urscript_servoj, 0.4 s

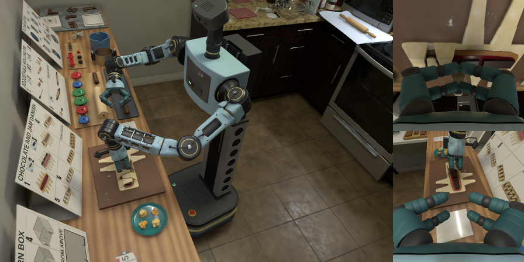R joints 14 53 -13 122 94 -61 53, 460 -129 165, 31 81 -50, 93 -36 0, 29, tips 19 -23 109, 19 23 109, -19 23 109, -19 -23 109. L joints 62 15 -57 68 61 -109 122, 522 107 49, -18 3 -98, -18 -98 0, 0, tips 19 8 105, 19 -6 104, -19 -7 104, -19 7 104. Torso joints 711. Base. Camera 759 940 1076, -42 -59 -69, -86 51 8
servoj([0.2443, 0.9302, -0.2277, 2.1266, 1.6404, -1.0577, 0.9307]) # right
rq_move(189) # right
set_thumb([0.019, -0.023, 0.109]) # right
set_index([0.019, 0.023, 0.109]) # right
set_middle([-0.019, 0.023, 0.109]) # right
set_ring([-0.019, -0.023, 0.109]) # right
servoj([1.0881, 0.2631, -0.9963, 1.1843, 1.0660, -1.9039, 2.1380]) # left
rq_move(255) # left
set_thumb([0.019, 0.008, 0.105]) # left
set_index([0.019, -0.006, 0.104]) # left
set_middle([-0.019, -0.007, 0.104]) # left
set_ring([-0.019, 0.007, 0.104]) # left
set_torso([0.711])
set_base([0.000, 0.000, 0.0000])

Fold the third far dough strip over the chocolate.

set_thumb([0.019, -0.022, 0.109]) # right
set_ring([-0.019, -0.024, 0.109]) # right
servoj([1.0887, 0.2653, -0.9973, 1.1872, 1.0655, -1.8991, 2.1390]) # left
rq_move(247) # left
set_thumb([0.019, 0.010, 0.109]) # left
set_index([0.019, -0.010, 0.109]) # left
set_middle([-0.019, -0.011, 0.109]) # left
set_ring([-0.019, 0.010, 0.109]) # left
set_base([0.000, 0.000, 0.0002])
